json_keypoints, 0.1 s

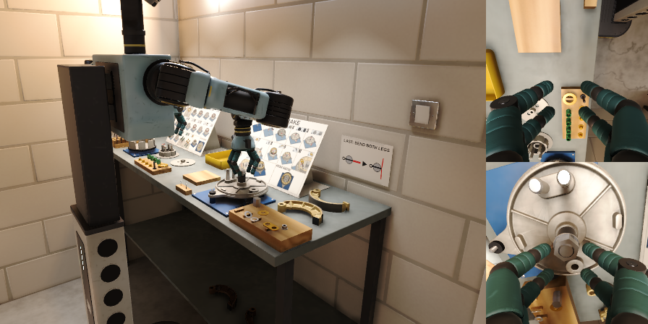R 410 -45 110, -2 -9 -100, 99 -17 0, 37, tips 18 -27 132, 19 26 131, -19 26 131, -19 -25 131. L 303 335 200, 0 0 -100, -100 -3 0, 32, tips 19 24 131, 19 -24 131, -19 -24 131, -19 23 131. Base. Camera -319 -1090 527, 55 79 -29, 82 -57 0
{"right": {"points": [412.3, -34.5, 229.5, 382.1, -40.0, 110.1, 438.2, -49.5, 109.9], "thumb": [18.0, -27.0, 131.6], "index": [18.6, 26.1, 131.2], "middle": [-18.6, 25.6, 130.8], "ring": [-18.6, -25.4, 131.0]}, "left": {"points": [303.5, 335.2, 319.9, 277.1, 334.8, 200.0, 328.7, 336.1, 199.7], "thumb": [18.9, 23.8, 131.2], "index": [18.6, -24.1, 131.4], "middle": [-18.6, -23.6, 130.7], "ring": [-18.6, 23.4, 131.0]}, "base": [0.0, 0.0, 0.000]}

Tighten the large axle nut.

{"right": {"points": [417.2, -34.0, 229.0, 396.2, -56.5, 109.6, 446.7, -30.9, 109.3], "thumb": [18.0, -26.8, 131.6], "index": [18.6, 26.3, 131.5], "middle": [-18.6, 25.7, 130.6], "ring": [-18.6, -26.3, 131.3]}, "left": {"points": [303.4, 334.8, 320.0, 277.0, 334.6, 200.1, 328.7, 335.9, 199.9], "thumb": [18.4, 24.4, 131.1], "index": [18.6, -24.0, 131.4], "middle": [-18.6, -24.2, 130.8], "ring": [-18.6, 23.9, 131.1]}, "base": [0.2, 0.0, 0.000]}
